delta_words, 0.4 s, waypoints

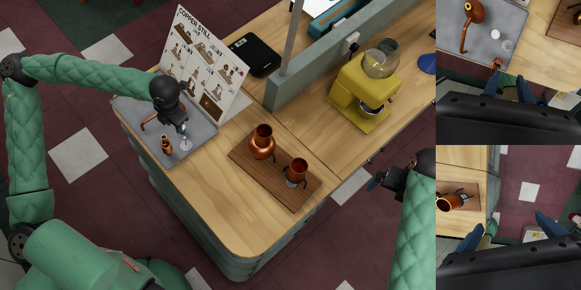R 464 950 310, 0 100 0, 88 0 -47, 110. L -162 1058 599, 1 100 0, 74 0 -68, 35. Camera 1291, -1 90 44, 100 1 0

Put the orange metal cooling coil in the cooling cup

R right 0 tipaway 0 L left 50 down 36 away 2 tipleft 1
